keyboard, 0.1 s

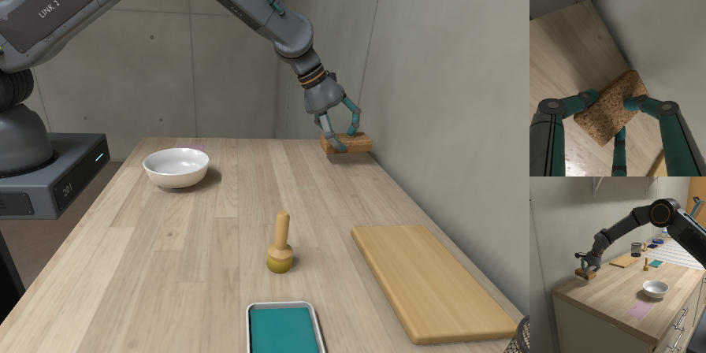R 201 245 707, 56 83 3, 45 -28 -85, 50, tips 0 -40 146, 15 9 141, -34 24 147. Camera 1226, 2 46 89, 100 -5 0

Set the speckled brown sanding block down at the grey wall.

> d5 f8 w8 x15 middle -1 -2 0
